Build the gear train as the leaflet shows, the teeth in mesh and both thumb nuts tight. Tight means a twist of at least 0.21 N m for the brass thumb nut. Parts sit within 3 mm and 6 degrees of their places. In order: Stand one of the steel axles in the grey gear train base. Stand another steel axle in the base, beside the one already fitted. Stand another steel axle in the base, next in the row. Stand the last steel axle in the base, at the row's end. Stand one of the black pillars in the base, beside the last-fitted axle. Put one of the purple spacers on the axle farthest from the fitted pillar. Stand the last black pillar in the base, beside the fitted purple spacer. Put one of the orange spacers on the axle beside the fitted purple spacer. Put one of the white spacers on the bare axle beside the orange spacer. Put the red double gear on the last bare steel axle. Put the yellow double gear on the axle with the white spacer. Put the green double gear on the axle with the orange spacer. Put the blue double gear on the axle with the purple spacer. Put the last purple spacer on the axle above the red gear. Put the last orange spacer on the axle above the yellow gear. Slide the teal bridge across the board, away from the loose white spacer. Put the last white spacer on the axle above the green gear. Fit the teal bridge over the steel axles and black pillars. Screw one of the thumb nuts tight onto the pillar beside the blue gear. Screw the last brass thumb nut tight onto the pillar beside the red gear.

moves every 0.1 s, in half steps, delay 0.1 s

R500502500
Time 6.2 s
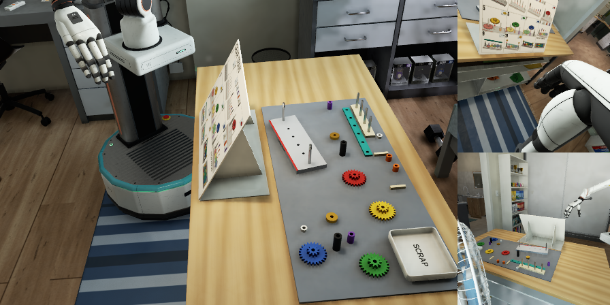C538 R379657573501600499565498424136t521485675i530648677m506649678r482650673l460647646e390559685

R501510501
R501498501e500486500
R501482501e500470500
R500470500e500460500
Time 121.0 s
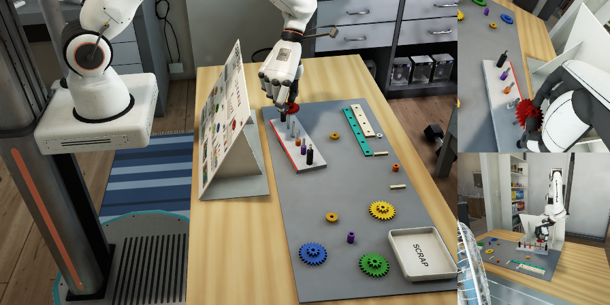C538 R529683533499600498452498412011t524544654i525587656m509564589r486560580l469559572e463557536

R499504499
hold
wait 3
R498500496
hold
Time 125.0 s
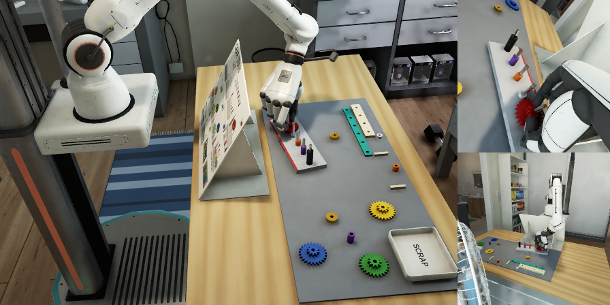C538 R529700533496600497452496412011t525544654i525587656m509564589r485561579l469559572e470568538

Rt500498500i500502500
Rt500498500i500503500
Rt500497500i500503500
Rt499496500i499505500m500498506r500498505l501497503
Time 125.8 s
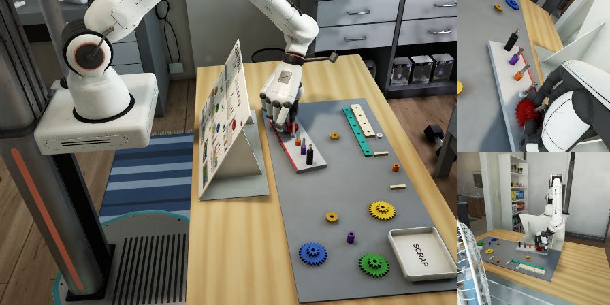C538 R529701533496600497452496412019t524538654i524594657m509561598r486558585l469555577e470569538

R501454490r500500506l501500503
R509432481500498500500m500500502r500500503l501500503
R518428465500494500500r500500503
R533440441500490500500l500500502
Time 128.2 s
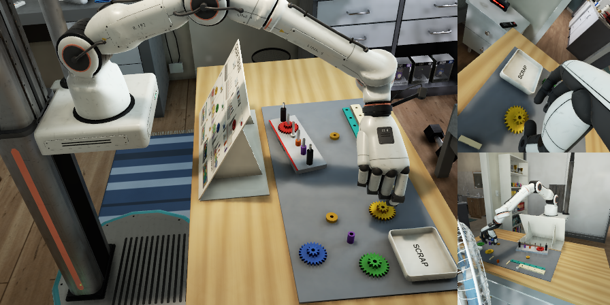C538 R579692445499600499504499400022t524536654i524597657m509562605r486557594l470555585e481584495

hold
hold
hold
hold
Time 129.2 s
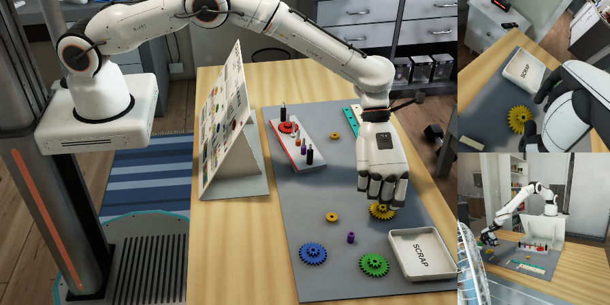C538 R579693445500600498504498400022t524536654i524597657m509562605r486557594l470555585e481584495

R499526499
R499540499
R499544499
R497540500
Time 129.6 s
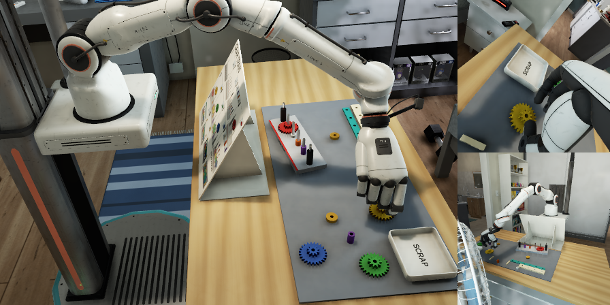C538 R579698445500600498504498400022t524536654i524597657m509562605r486557594l470555585e482587495

R499526499t500504500i500497500
R499514499t500506500i500495500
Ri500495500
R500502500i501495500
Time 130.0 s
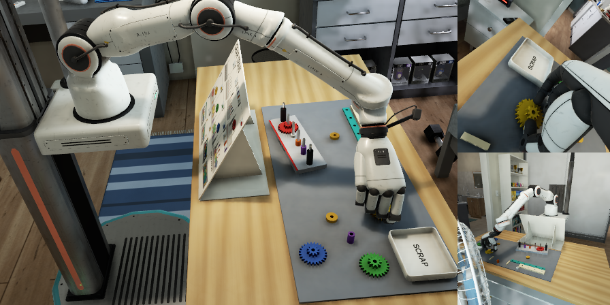C538 R579705444500600498504498400017t524540654i524594657m509562605r486557594l470555585e483591495

Ri501495500
R497502500t500501500i501495500
Rt499496500i500495500
Rt500499500i500499500
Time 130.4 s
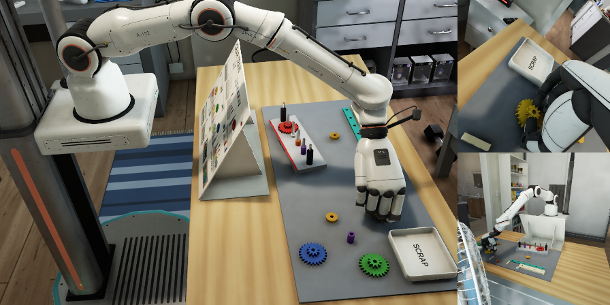C538 R579705444500600498504498400012t524542654i525589657m509562605r486557594l470555585e483591494

Rt500503499i500498499m500500498r500500498l501501498
Rt501505499i501497498m500500495r500500496l501501496
Rr500500496
Rt501505499i501495498m500500495r500500496l501501496
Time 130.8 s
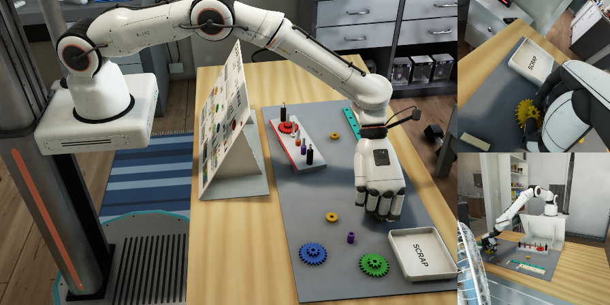C538 R579705444500600498504498400011t524542654i525587656m509562603r486557592l470556583e483591494

Rm500500496r500500496l501501496
R497498500i500496499m500500496r500501496
R497482500m500500496r500501496l500501497
R496460502m500500496r500501496l500501497
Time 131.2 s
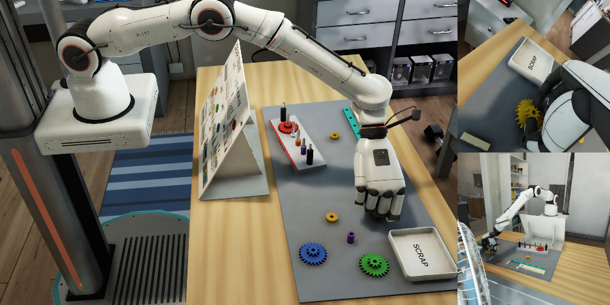C538 R579704444500600498504498400010t525543655i525586656m509562596r486558586l470557578e483590495

R495436509500502500500m500500496r500501496l500501497
R488424522500506500500m500501496r499501496l500501497
R471436547500514500500
R455458570500520503500t500504498m500502498r499502498l500501498
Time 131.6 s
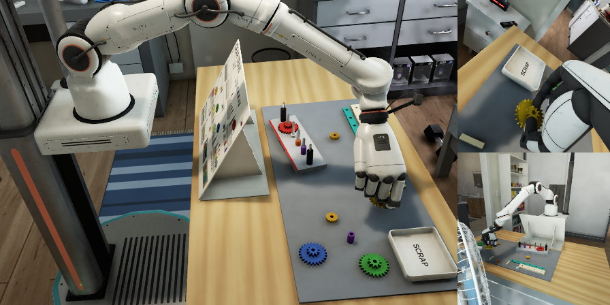C538 R578693446501600498502498400010t525543655i525586656m509562592r486559582l470558574e480582496

R447476584500524503500
R446484591500526503500
R444490593500526503500
R446492591501526501500
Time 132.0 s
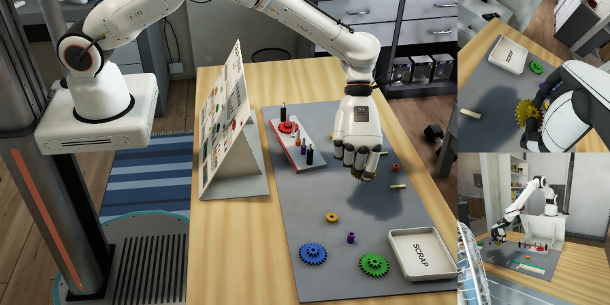C538 R568685463501600498485498401011t524543654i525586656m509564590r485560580l469559572e476571504

R447492590503526503500
R446492591502526504500
R443490592502526504500
R440490592503526503500
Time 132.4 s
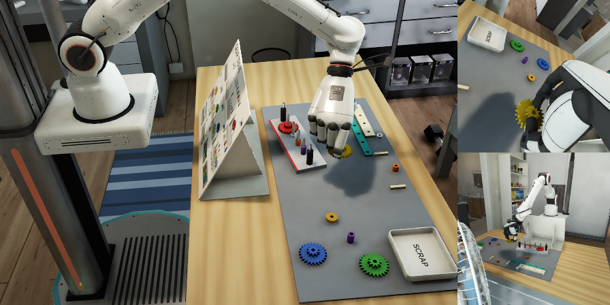C538 R556683483501600498466498406011t524543654i525586656m509564590r485560580l469559572e473566513

R441490590501524501500
R441494590500526503500
R444492590502526504500
R446492586503526503500
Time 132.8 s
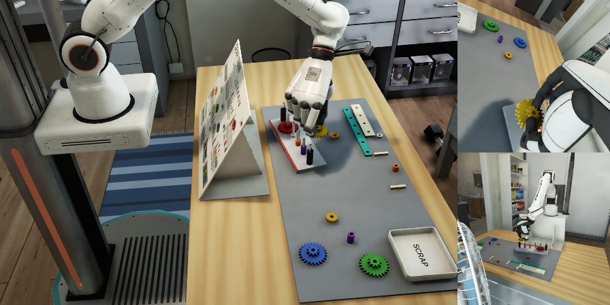C538 R544681502500600497449498414011t524543654i525586656m509564590r485560580l469559572e469561522

R447498581503524503500
R452510573503520503500
R468526549503512503500
R485534522501506501500
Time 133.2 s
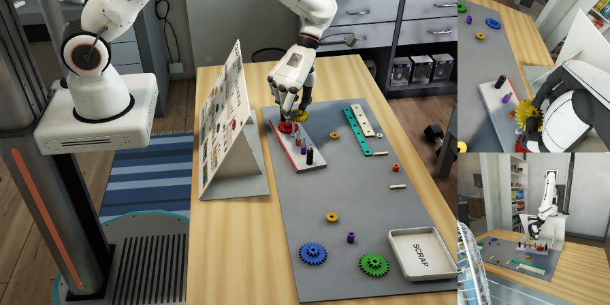C538 R533680520500600498435498424011t524543654i525586656m509564590r485560580l469559572e466559528

R495526506
hold
R497500497
hold
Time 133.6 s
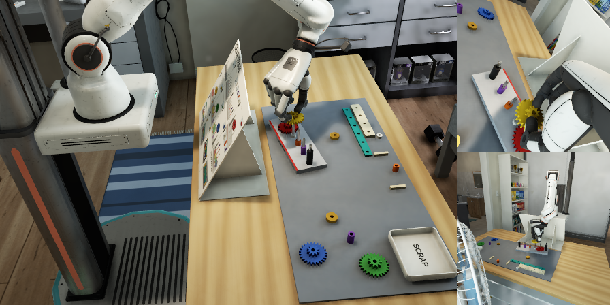C538 R532685523499600498433498426011t524543654i525586656m509564590r485560580l469559572e468561530

hold
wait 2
R498502496
hold
hold
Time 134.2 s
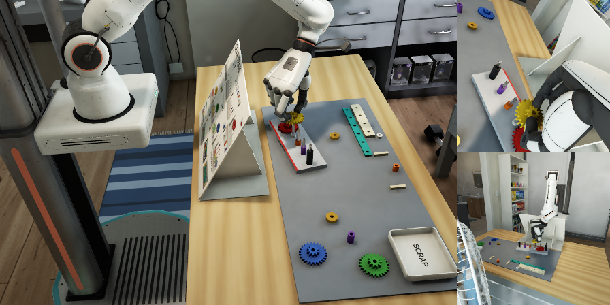C538 R532685523499600499433498426011t524543654i525586656m509564590r485560580l469559572e468561529

hold
R499502499499502501500
R500504500497504503500
R500508500
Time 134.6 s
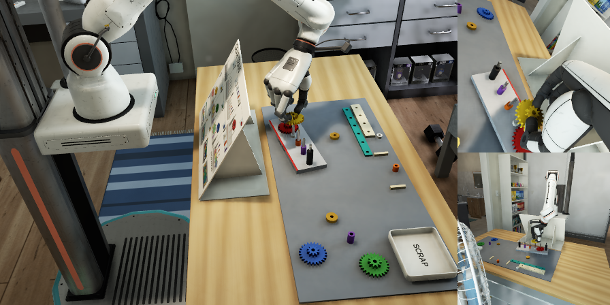C538 R532685523498600498432497427011t524543654i525586656m509564590r485560580l469559572e469563530

R501510499
R500510497
R499508499
R497508500
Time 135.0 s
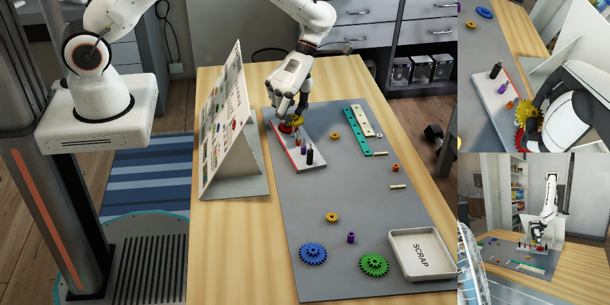C538 R532687522497600497432496427011t524543654i525586656m509564590r485560580l469559572e470564530

R497508500
R497508497
R497510497
R499510499
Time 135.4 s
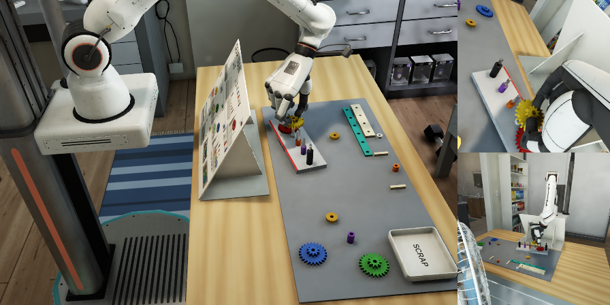C538 R532688523497600497432496427011t524543654i525586656m509564590r485560580l469559572e470565530

R499512499
R499510499
R499510499
R499510499
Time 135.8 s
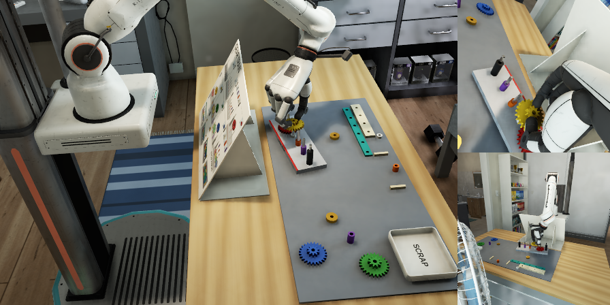C538 R532690523497600497432496427011t524543654i525586656m509564590r485560580l469559572e471566530

R499512499
R497512497
R497512497
R499512499
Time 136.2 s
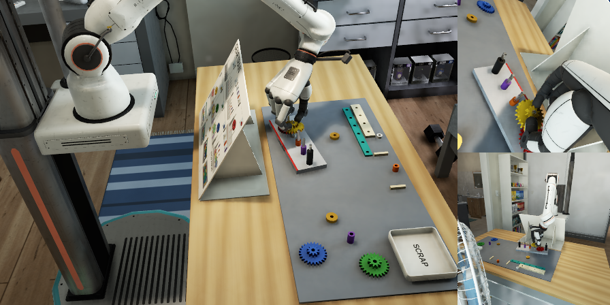C538 R532693522497600497432496427011t524543654i525586656m509564590r485560580l469559572e472567530

R499512499
R499510499
R499510499
R499512499
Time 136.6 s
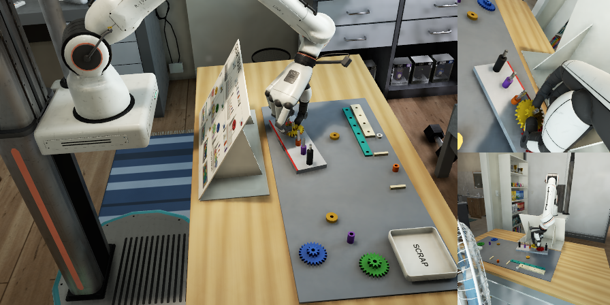C538 R532695522497600497432496427011t524543654i525586656m509564590r485560580l469559572e472568531

R499512499
R499510499
R499508499
R499508499t500502500i501498499
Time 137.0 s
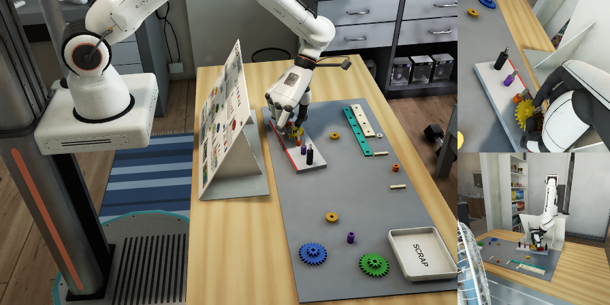C538 R532698522497600497432496427011t524543654i525586656m509564590r485560580l469559572e473570531

R499508499t500501500i500499500
R499506499t500499500i500501500
Rt500498500i499502500
Rt500497500i500503500
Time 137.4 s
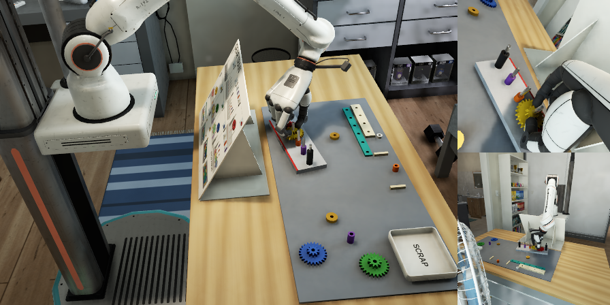C538 R532698522498600497432496427013t524542654i525587657m509564590r485560580l469559572e474571531

Rt500497500i500503500
Rt500496500i499508500m500499506r500500504l501498504
Ri499508500m500499508r500498505l500498504
Ri499507500m500500508r501496506l501497508
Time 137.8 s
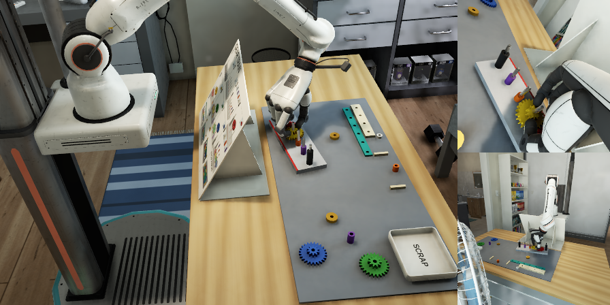C538 R532699523498600497432496427019t524538654i524593656m509563593r486560582l469558574e474571531

R499500499m500500508r500498508l500499505
R499486499i499500500m500499507l501500504
R500466494t500502500i500497500m500499506r500501505l501500502
R505446477500496500500r500500503l501500502
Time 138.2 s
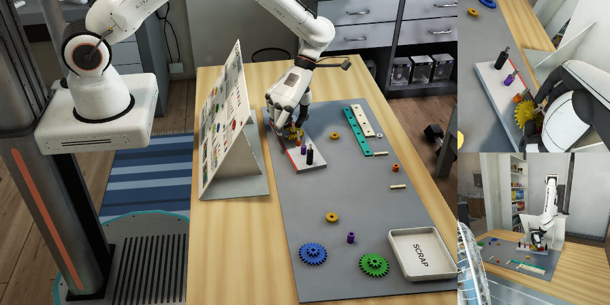C538 R532696522498600497432496427022t524537655i524598657m509562603r486557591l469557581e473570531

R509438454500494500500t500501500r500500503l500500502
R515452427500490500500l500500502
R520478407500486500500r500500501
R524496394499484501500l501499501
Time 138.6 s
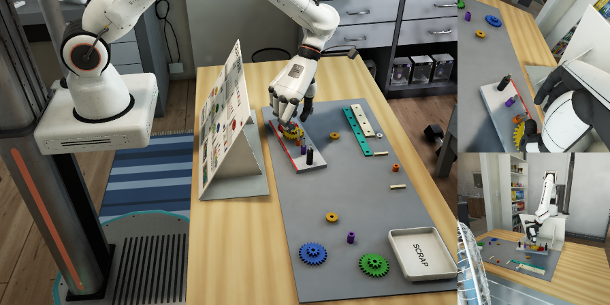C538 R535685511498600498436497423019t524538655i524595657m509562605r486557594l469556584e469563526

R527500388499484501500l501499501
R527502391500484500500
R527502391499484499500t500498500i500502500
R525504393499484499500
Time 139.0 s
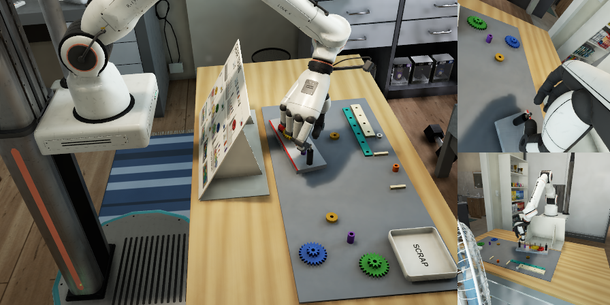C538 R541685488497600499446497416020t524538654i524595657m509562605r486557594l470555585e470562516

R527504391499484499500i500501500
R528504393497484497500
R527504394497484497500
R527502394499484499500
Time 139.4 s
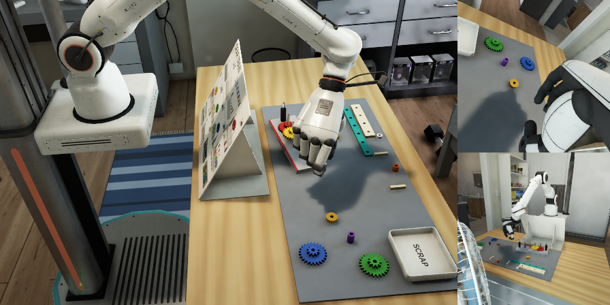C538 R547685465498600498457498410022t524536654i524597657m509562605r486557594l470555585e472564506

R528500393500484497500
R530500394498484496500
R528500396497484497500
R526500398499484499500
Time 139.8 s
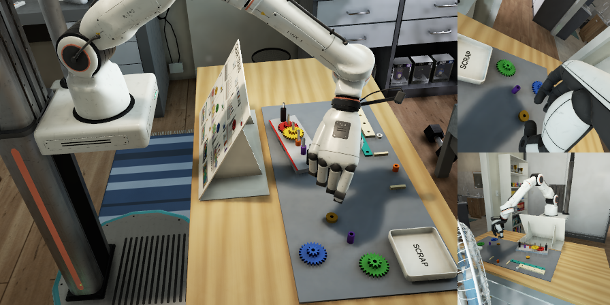C538 R553685442498600499468498405022t524536654i524597657m509562605r486557594l470555585e473568495

R525500396500484497500
R525502396498484496500
R525504396497484497500
R523516404497486497500
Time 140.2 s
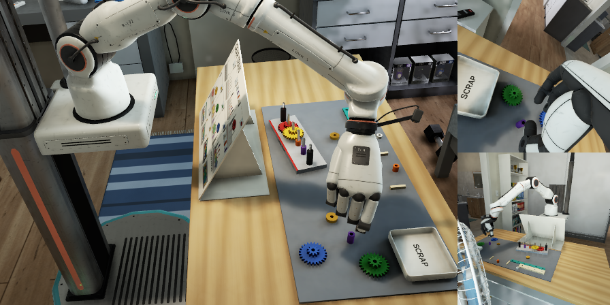C538 R559685419498600499479499402022t524536654i524597657m509562605r486557594l470555585e474574485

R522532414498488496500
R516542444498492496500
R507540474
R503526497
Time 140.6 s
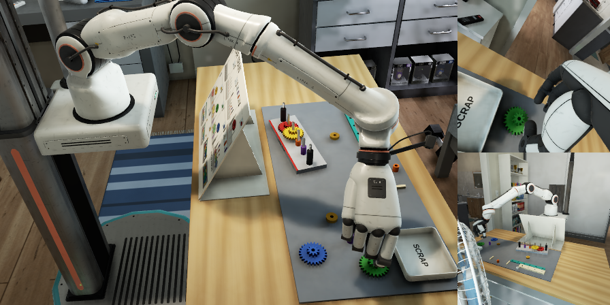C538 R563691404499600500487499401022t524536654i524597657m509562605r486557594l470555585e475586476

hold
hold
hold
hold
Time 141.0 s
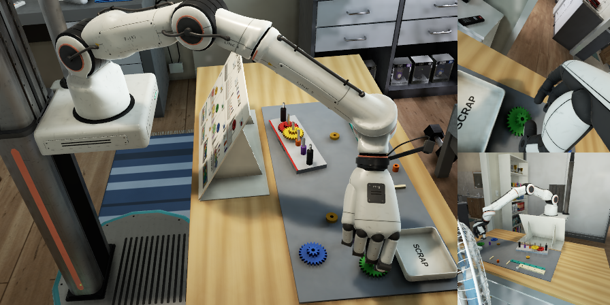C538 R563694404500600498487498401022t524536654i524597657m509562605r486557594l470555585e476588476

hold
hold
R500500503
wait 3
R497512503
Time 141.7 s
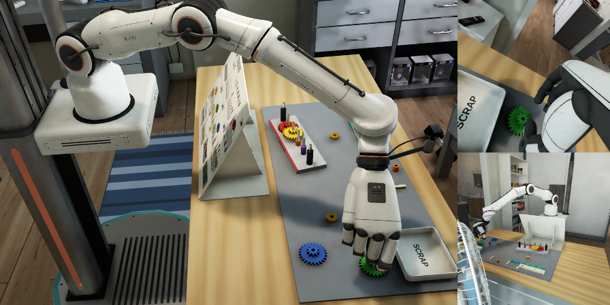C538 R564693404500600498487498401022t524536654i524597657m509562605r486557594l470555585e476588476

R497526503
R497540503500498500500
R497544500
R497536500500500500500
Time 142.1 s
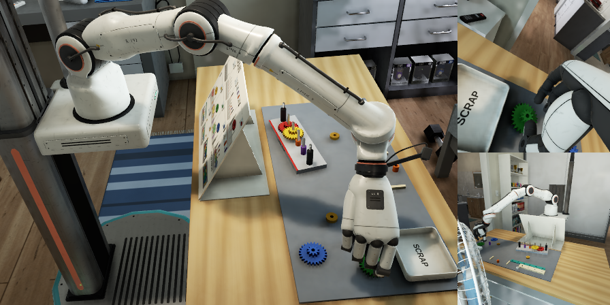C538 R564700404500600499487499401022t524536654i524597657m509562605r486557594l470555585e477591476

R500524500t500504500i500497500
R500512503t500506500i500495500
R497508503i500495500
Ri501495500
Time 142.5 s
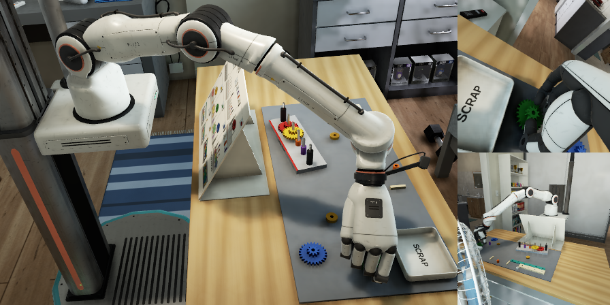C538 R564704404500600499487499401016t524541654i524593657m509562605r486557594l470555585e478595475

R499502501i501495500
Rt500501500i500495500
Rt500502500i500495500
Rt500499500i500499500
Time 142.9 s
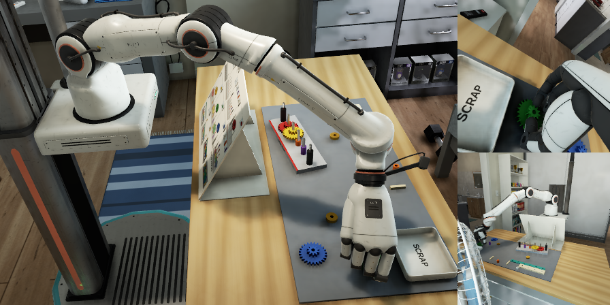C538 R564705404500600499487499401011t524543655i525588657m509562605r486557594l470555585e478595475

Rt501501499i501498498m500500498r500500498l500500498
Rt501503498i501496497m500499495r500500496l501500496
Ri500497498r500500496l501501496
Rt500505499i500496499m500500495r500500496l501501496
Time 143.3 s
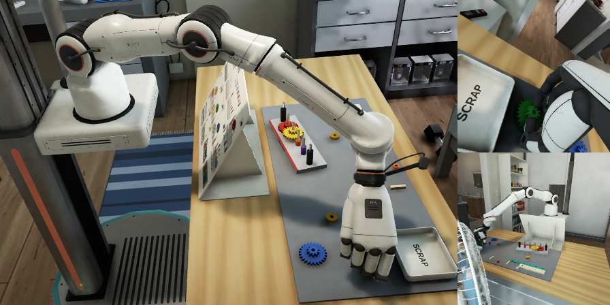C538 R564705404500600499487499401011t525542654i525587656m509562602r486557591l470555582e478595475

Rm500500495r500500496l501501496
R499496501r500500496
R499480501m500500496r500501496l500501497
R497458503m500500496r500501496l500501497
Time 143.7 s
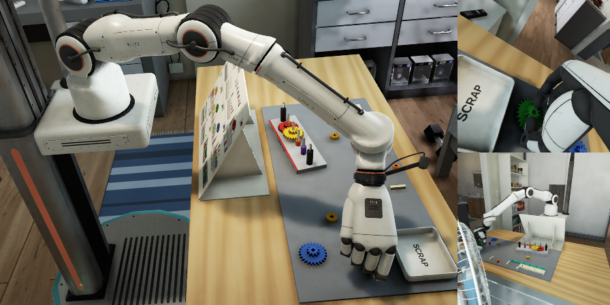C538 R564703404500600499487499401010t524543654i525587656m509561596r486557586l470557577e478594476

R493430513500502500500
R487418532500506500500m500501496r499501496l500501497
R480434566500510500500
R474460596500516503500
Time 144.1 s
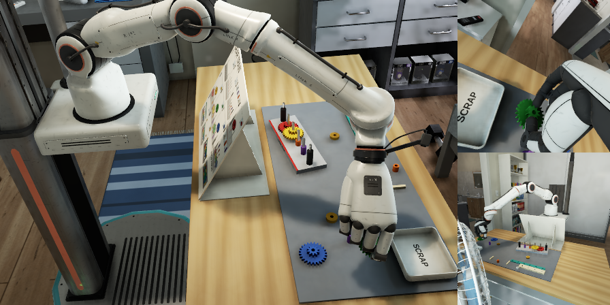C538 R562690409501600498484498401010t524543654i525587656m509562591r486558582l470558574e475584478

R471482609500518503500m500502498r500502498l500501499
R471492612501520501500
R469494610501520501500
R469492607503518503500
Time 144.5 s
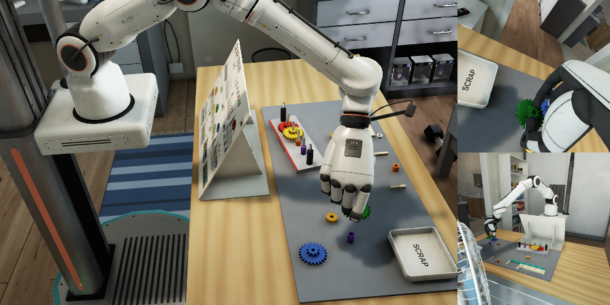C538 R556685432501600498471498404011t524543654i525587656m509564589r486560580l469559572e473572488

R468492606503518503500
R468492609503520503500
R468492612502520504500
R466492613500520503500
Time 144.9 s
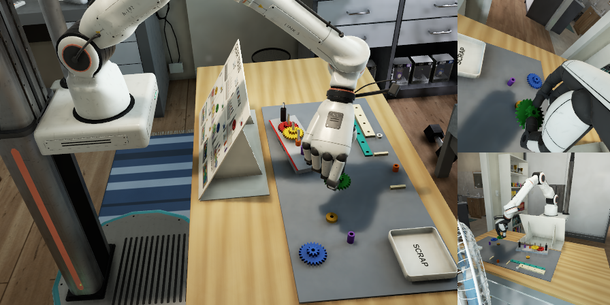C538 R549683458500600498457498410011t524543654i525587656m509564589r486560580l469559572e471564502

R469494613501520501500
R472494610503520503500
R472494607503518503500
R469496607503518503500
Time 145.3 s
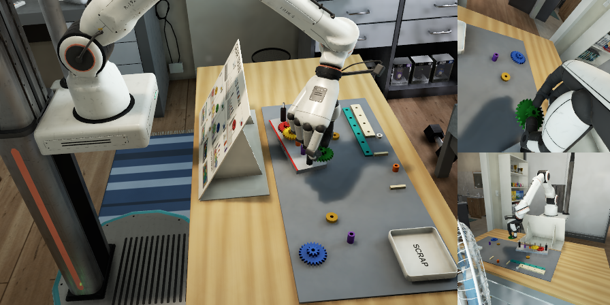C538 R543681481500600498444498417011t524543654i525587656m509564589r486560580l469559572e470561512

R468496606504520501500
R469498607503520500500
R472504602501518501500
R474512593503516503500
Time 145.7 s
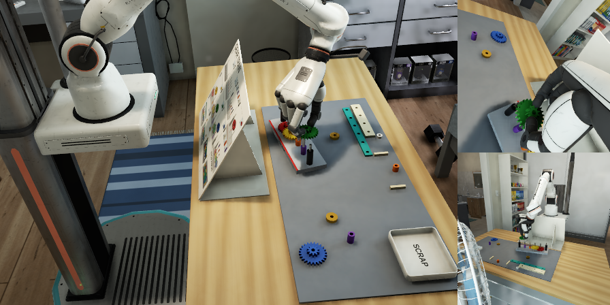C538 R537680501500600498434498425011t524543654i525587656m509564589r486560580l469559572e468560518

R484526562503510503500
R493534529
R497526506503502500500
hold
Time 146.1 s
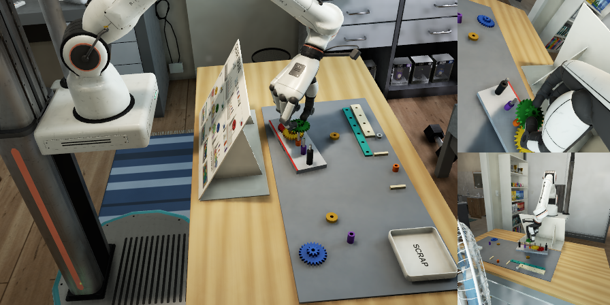C538 R534685512498600498430497429011t524543654i525587656m509564589r486560580l469559572e470563524

hold
hold
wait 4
R497502497
hold
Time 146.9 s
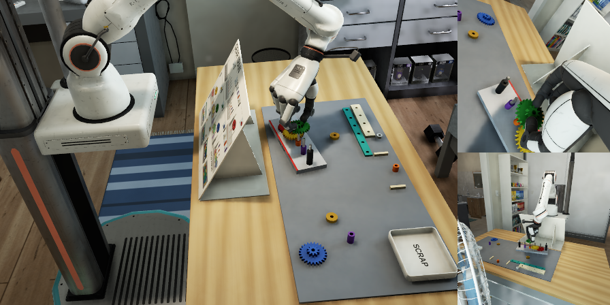C538 R535685512499600499429498429011t524543654i525587656m509564589r486560580l469559572e470563524

hold
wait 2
R499500501500502500500
R499504501500504500500
R499508499
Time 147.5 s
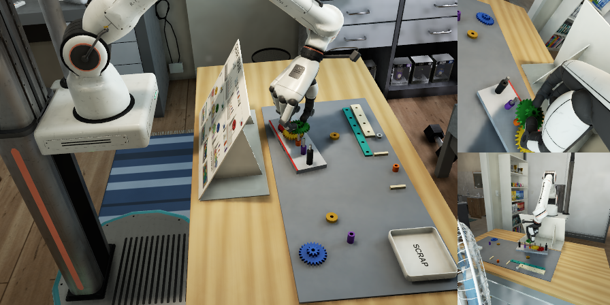C538 R534685512499600499429498430011t524543654i525587656m509564589r486560580l469559572e470563524

R497510497
R497508497
R496508499
R497508500
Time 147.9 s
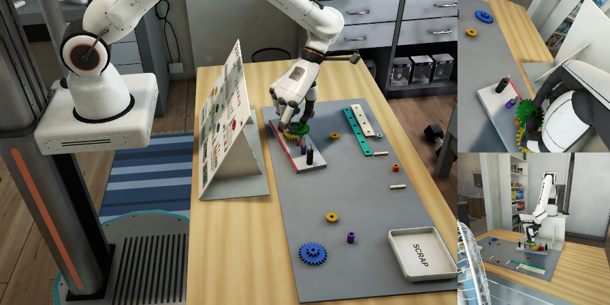C538 R534687512499600499428498430011t524543654i525587656m509564589r486560580l469559572e471564524

R499508499
R500508497
R499510499
R499510499
